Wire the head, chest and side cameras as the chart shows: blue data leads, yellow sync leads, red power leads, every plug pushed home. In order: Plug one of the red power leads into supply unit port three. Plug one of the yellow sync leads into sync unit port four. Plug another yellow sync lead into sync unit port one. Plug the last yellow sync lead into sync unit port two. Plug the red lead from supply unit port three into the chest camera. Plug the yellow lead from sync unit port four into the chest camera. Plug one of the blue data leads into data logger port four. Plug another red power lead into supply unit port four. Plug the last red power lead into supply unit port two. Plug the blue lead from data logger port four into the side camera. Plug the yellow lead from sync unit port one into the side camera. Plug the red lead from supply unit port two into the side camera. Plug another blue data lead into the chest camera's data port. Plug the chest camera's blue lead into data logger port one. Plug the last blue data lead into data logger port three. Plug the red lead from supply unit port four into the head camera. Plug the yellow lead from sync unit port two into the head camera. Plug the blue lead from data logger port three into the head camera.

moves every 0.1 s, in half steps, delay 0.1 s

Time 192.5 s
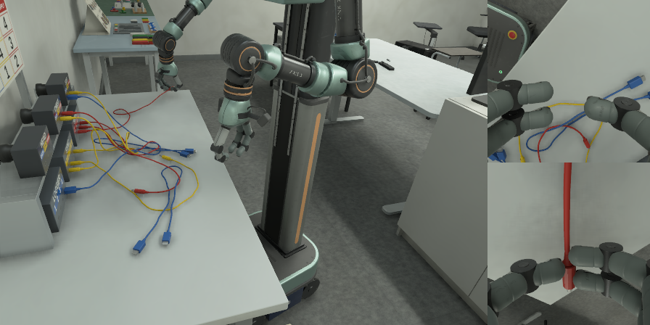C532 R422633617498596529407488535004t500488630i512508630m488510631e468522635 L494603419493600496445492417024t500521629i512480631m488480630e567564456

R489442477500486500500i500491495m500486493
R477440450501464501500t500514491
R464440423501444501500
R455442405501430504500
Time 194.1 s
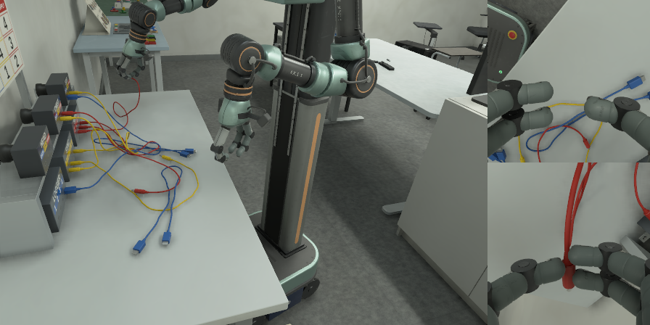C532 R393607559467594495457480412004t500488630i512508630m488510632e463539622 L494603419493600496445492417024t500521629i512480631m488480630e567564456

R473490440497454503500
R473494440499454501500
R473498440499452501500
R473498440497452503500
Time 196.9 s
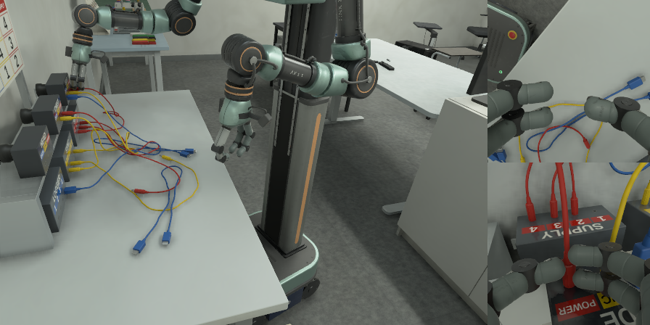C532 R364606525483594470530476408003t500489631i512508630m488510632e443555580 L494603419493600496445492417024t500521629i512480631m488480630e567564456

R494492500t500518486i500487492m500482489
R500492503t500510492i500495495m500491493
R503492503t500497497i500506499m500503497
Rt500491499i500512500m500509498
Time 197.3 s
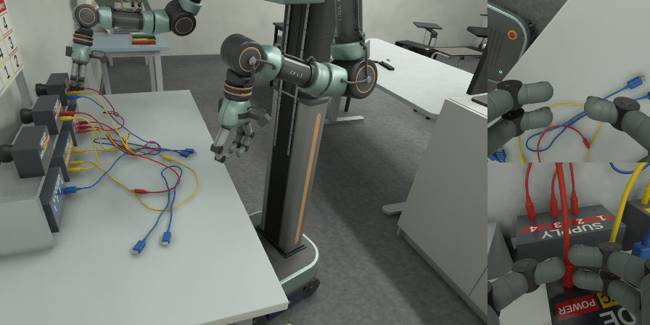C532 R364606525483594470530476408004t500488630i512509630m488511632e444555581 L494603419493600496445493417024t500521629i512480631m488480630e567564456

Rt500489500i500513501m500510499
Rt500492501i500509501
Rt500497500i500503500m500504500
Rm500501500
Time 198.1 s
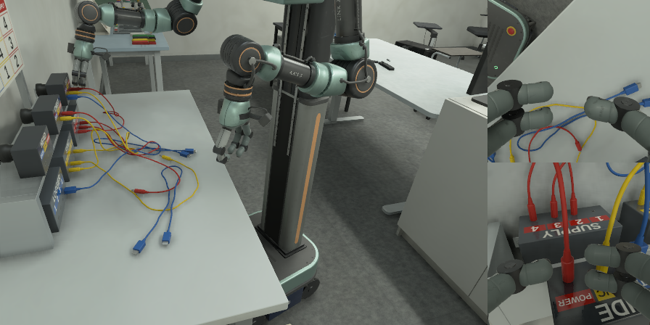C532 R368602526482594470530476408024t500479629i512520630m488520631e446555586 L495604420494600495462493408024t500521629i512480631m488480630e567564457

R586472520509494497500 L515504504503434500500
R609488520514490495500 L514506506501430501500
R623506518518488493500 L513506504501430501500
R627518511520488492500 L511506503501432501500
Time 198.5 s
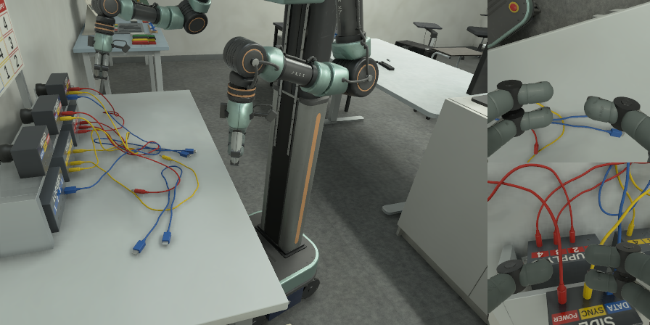C532 R392600531486597479536485408024t500479629i512520630m488520631e457557594 L497605421496600494516495401024t500521629i512480631m488480630e569564459

R624520508523488492500 L511506503501434501500
R623520509523488492500 L511508503503432503500
R605514507518490493500 L513506504503432503500
R581508506513494496500 L514504506501432501500
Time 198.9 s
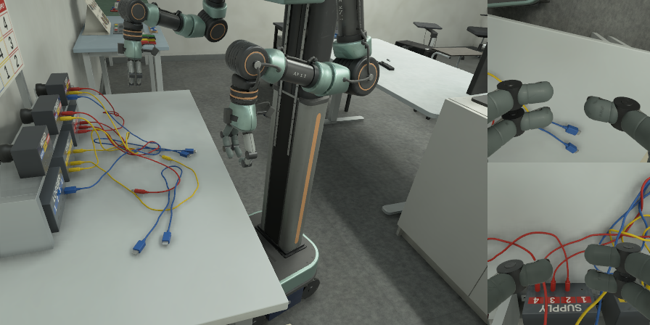C532 R413603532492599491542495409024t500479629i512520630m488520631e476563588 L499607421497600494556497417024t500521629i512480631m488480630e570564461

R548502504509496497500 L513504507501432501500
R521500502 L511506506501434501500
L511508506501434501500
L511508506500432503500
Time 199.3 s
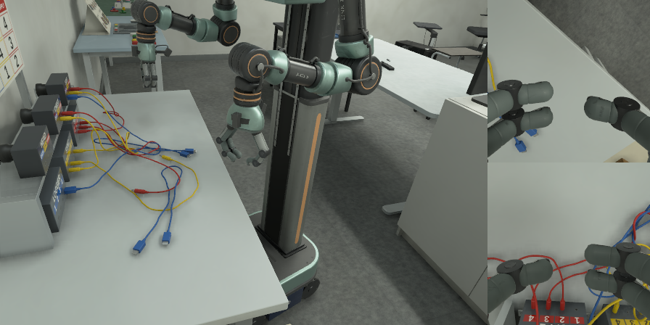C532 R420604533493600495543498410024t500479629i512520630m488520631e483564585 L501608422499600494588498453024t500521629i512480631m488480630e572563462

L511508506500432503500
L511508506500432503500
L513510504500434503500
L511510503499432504500
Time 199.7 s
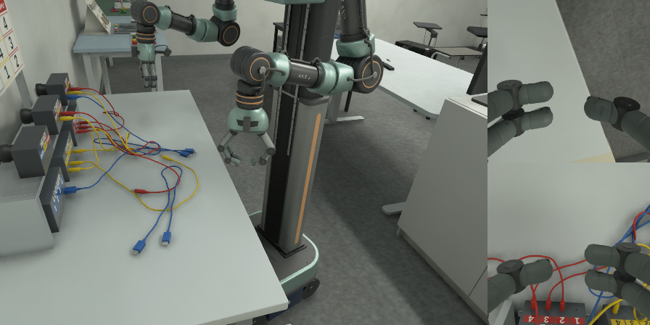C532 R419604533493600495543498410024t500479629i512520630m488520631e483564584 L504610423500600494600500500024t500521629i512480631m488480630e573563464

L511510503497432503500
L511510506499432501500
L513512507499430501500
L513512507499432501500
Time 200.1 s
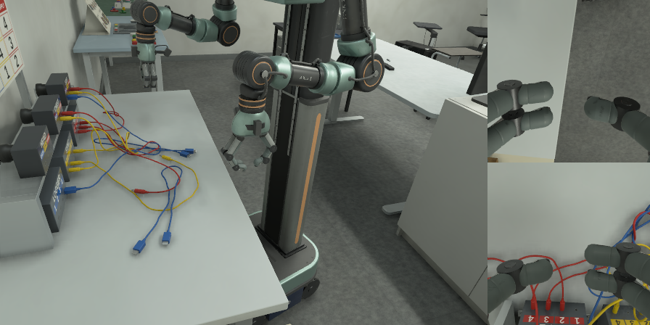C532 R419604533493600495543498410024t500479629i512520630m488520631e483564584 L506613423502600493588501548024t500521629i512480631m488480630e574563466

L513512504497430503500
L511512503497432503500
L513512504497432500500
L513512507497432500500
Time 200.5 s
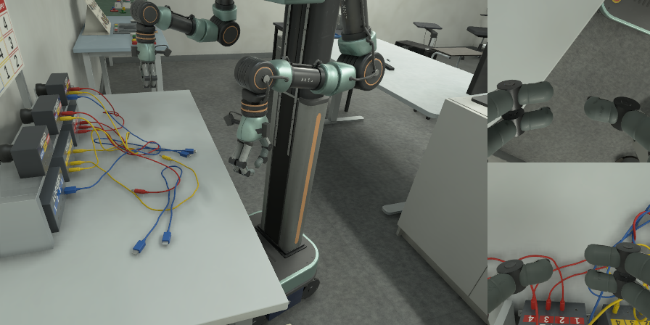C532 R419604533493600495543498410024t500479629i512520630m488520631e483564584 L508616424505600493554503584024t500521629i512480631m488480630e575562468

L513514507497432500500
L513516507497432500500
L513514504497432500500
L513514504497434500500
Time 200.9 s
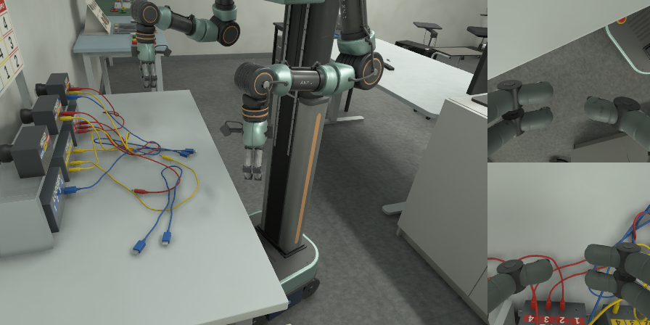C532 R419604533493600495543498410024t500479629i512520630m488520631e483564584 L511619425508600494508505600024t500521629i512480631m488480630e575562469

L513514504497434500500
L513514504497434500500
L511514503499432499500
L513516504499434499500
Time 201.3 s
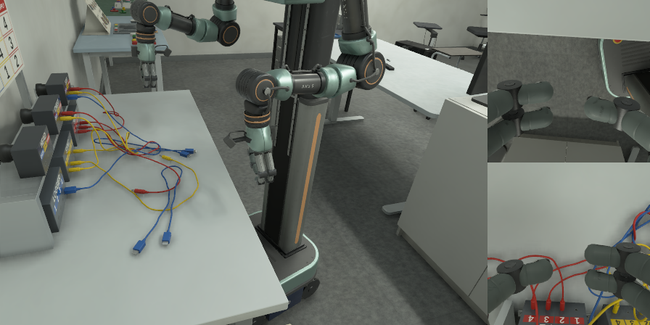C532 R419604533493600495543498410024t500479629i512520630m488520631e483564584 L514622426511599497461507592024t500521629i512480631m488480630e576562468

L511516503499434499500
L511514503499436499500
L510514502499436499500
L511512503499440499500
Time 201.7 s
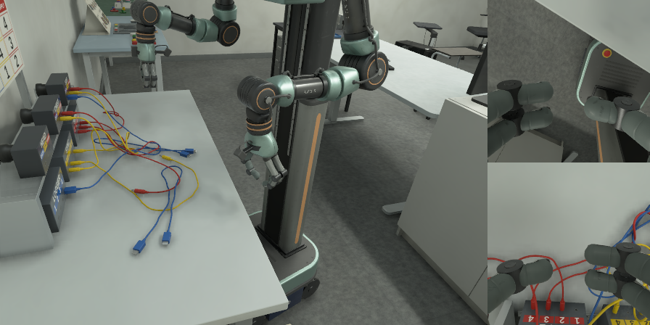C532 R419604533493600495543498410024t500479629i512520630m488520631e483564584 L516626427512599502423508564024t500521629i512480631m488480630e577562465

L508512503500448497500
L508510503500460497500
L504506501499474499500
hold
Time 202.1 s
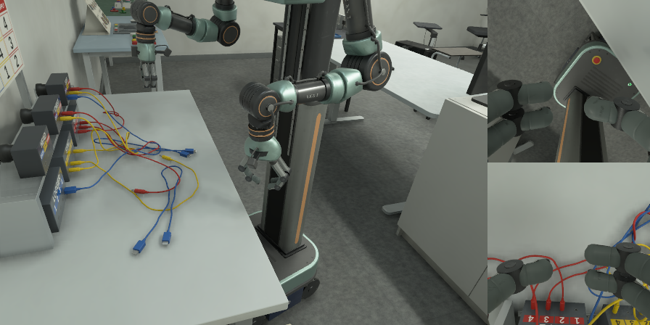C532 R419604533493600495543498410024t500479629i512520630m488520631e483564584 L517628427513599505408510538024t500521629i512480631m488480630e578561463

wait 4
L501500501
hold
hold
hold
B500499497
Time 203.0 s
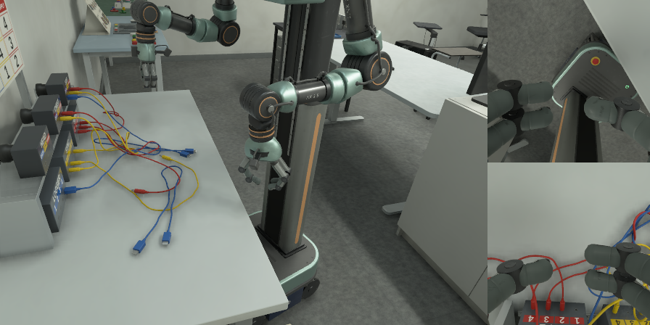C532 R419604533493600495543498410024t500479629i512520630m488520631e483564584 L517628428513599505408510537024t500521629i512480631m488480630e578561464

B498496489
B496491476
B494487463
B492483451
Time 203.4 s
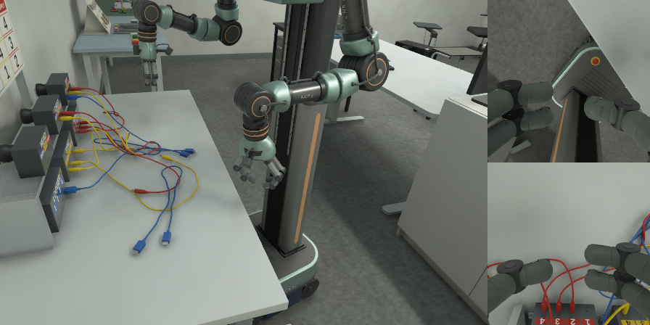C532 R420604545493600496536499407024t500479629i512520630m488520631e486565591 L509628433513599504411510545024t500521629i512480631m488480630e573561464

B490479441
B489476433
B488474426
B487473422
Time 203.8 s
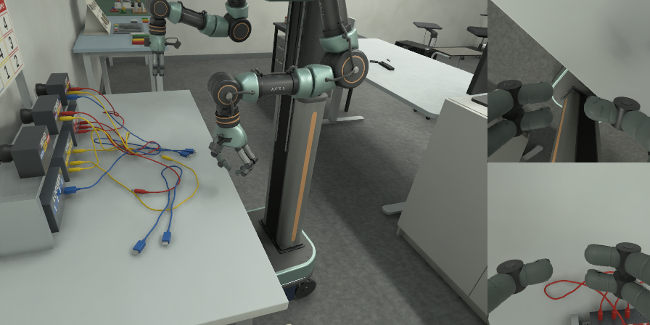C532 R424604574492600497519498402024t500479629i512520630m488520631e498564608 L492628448514599502420510559024t500521629i512480631m488480630e560561467

B486472421
B486473421
B487474424
B488476429
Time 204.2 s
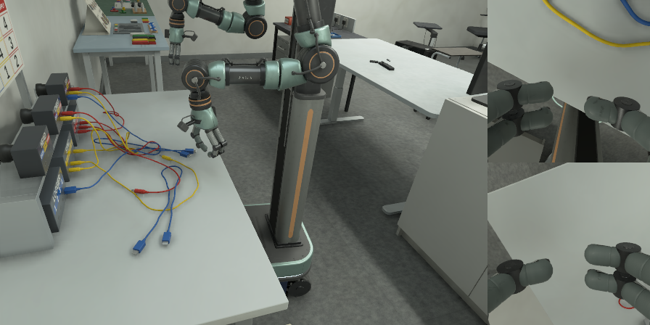C532 R437604609492600498496498400024t500479629i512520630m488520631e517564626 L475628471514599498436510576024t500521629i512480631m488480630e545561475

B489477435
B491481445
R501498499 B493485456
B495489467
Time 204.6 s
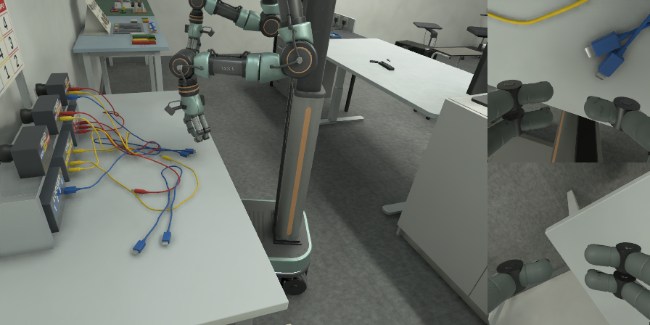C532 R452604633491600500480498402024t500479629i512520630m488520631e533564636 L466628490513599496449510585024t500521629i512480631m488480630e536561482

B497493481
hold
hold
hold
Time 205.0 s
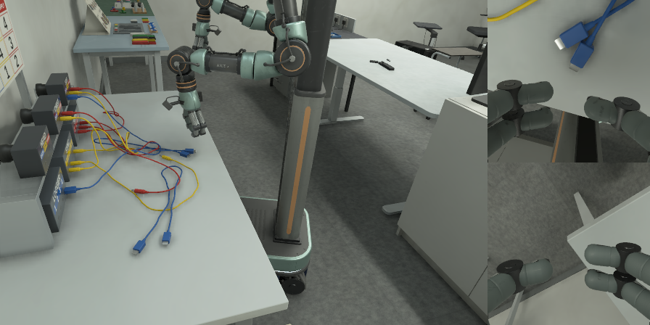C532 R455604638491600500476498403024t500479629i512520630m488520631e537564638 L464628494513599495452510587024t500521629i512480631m488480630e534561484

hold
hold
hold
L499528504
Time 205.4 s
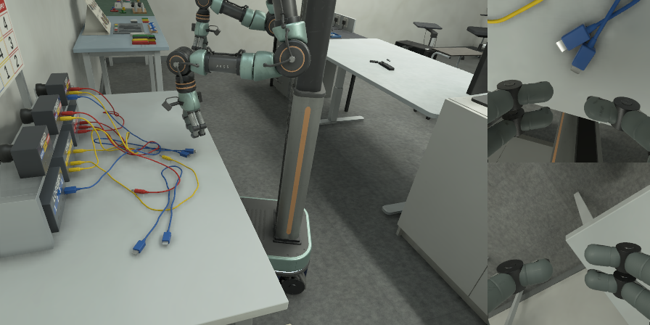C532 R455604637492600500476498403024t500479629i512520630m488520631e537564638 L464628494513599496452510587024t500521629i512480631m488480630e534561484

L494558506t500498499i500502499m500502499
L494566506t500499500i500502500m500502500
L494560506500502500500t500497499i500503499m500502499
L497546503t500495498i500505499m500504499
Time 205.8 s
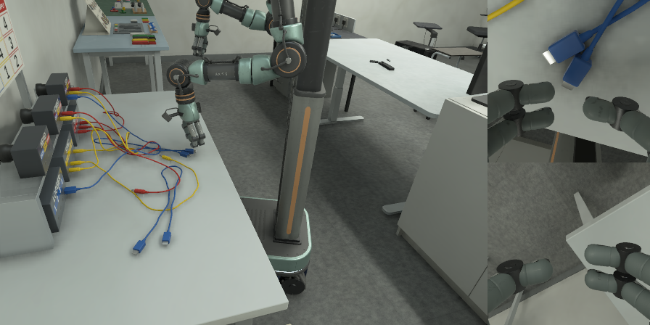C532 R455604637492600500476498403024t500479629i512520630m488520631e537564638 L463641495514599496452510587021t500519629i512482630m488482630e531563489

L501532501t500499500i500501500m500501500
L503516500t500501501i500499501m500499501
Lt500503502
hold
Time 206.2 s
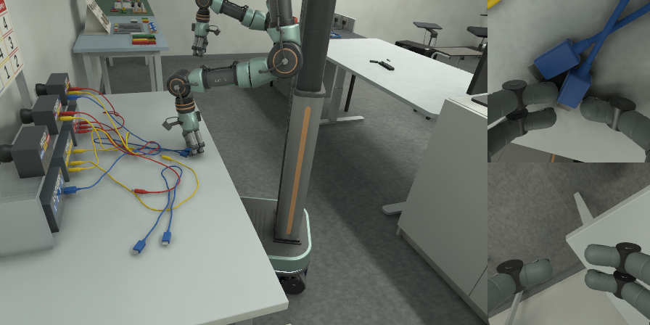C532 R455604637492600500477498403024t500479629i512520630m488520631e537564638 L463645495514599496453510588019t500518629i512483630m488482630e530564490

hold
Lt500494500i500505500m500505500
hold
Li500505500
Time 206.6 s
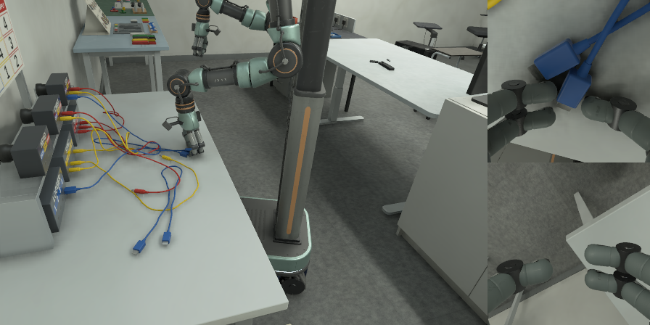C532 R455604637492600500476498403024t500479629i512520630m488520631e537564638 L463645495513599496453510587013t500515630i512485631m488485630e530564490

Lt500501500i500501500m500505500
Lm500505500
L503498500i500500499m500505500
L503498509m500505500
